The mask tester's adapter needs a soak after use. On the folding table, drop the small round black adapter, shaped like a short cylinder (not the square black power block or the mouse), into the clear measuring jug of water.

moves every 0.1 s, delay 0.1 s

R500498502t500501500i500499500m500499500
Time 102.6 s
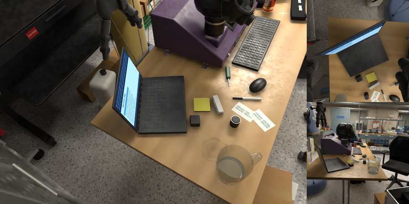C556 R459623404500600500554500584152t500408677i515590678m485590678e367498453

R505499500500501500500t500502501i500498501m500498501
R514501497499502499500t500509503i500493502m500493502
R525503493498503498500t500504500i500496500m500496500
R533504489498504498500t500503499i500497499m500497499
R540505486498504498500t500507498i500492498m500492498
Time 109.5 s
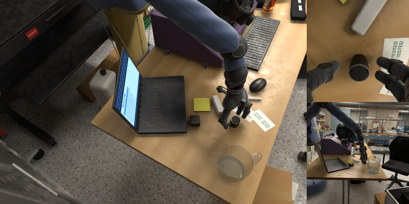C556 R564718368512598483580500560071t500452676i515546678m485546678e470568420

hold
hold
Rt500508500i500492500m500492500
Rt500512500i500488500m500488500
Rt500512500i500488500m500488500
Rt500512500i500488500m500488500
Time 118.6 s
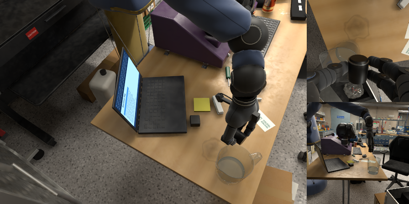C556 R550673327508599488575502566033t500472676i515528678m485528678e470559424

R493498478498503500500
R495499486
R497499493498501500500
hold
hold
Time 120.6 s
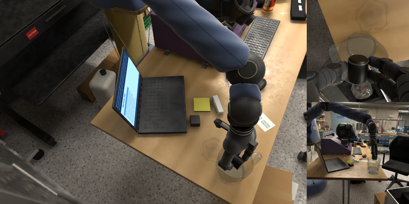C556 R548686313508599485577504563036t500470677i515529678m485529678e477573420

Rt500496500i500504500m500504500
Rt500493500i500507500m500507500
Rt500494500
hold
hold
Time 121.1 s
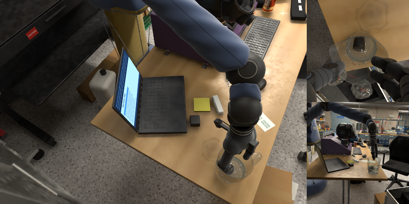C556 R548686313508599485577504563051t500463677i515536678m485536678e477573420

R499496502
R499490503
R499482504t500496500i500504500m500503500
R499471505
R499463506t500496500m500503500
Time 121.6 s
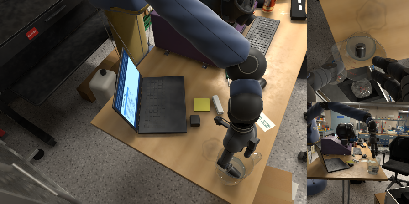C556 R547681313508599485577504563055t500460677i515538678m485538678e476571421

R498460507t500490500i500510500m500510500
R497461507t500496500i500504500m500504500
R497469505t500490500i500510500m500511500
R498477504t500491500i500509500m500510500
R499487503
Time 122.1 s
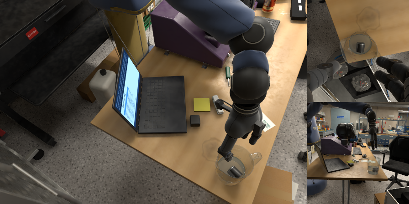C556 R546663316508598485577504563075t500450677i515548678m485548678e474560425

R499495502500500500500
hold
hold
hold
hold
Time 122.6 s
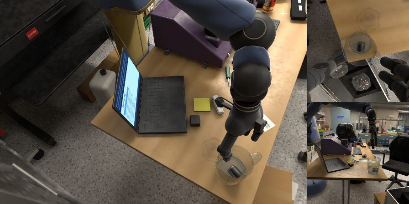C556 R546661316508599485577504563087t500445677i515554678m485554678e474558425

hold
R500498502
hold
hold
hold
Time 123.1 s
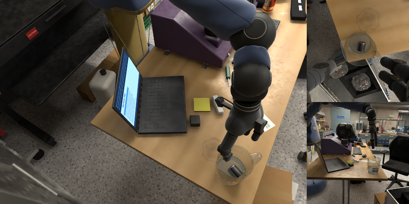C556 R546661316508599485577504563087t500444677i515554678m485554678e474558425

hold
hold
hold
hold
hold
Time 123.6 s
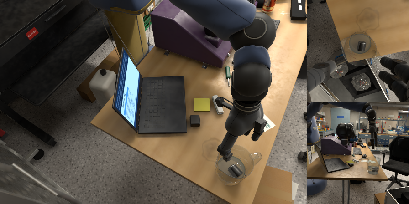C556 R546661316508599485577504563087t500444677i515554678m485554678e474558425

hold
hold
hold
hold
hold
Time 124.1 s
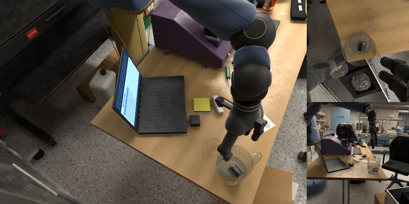C556 R546661316508599485577504563087t500444677i515554678m485554678e474558425

done
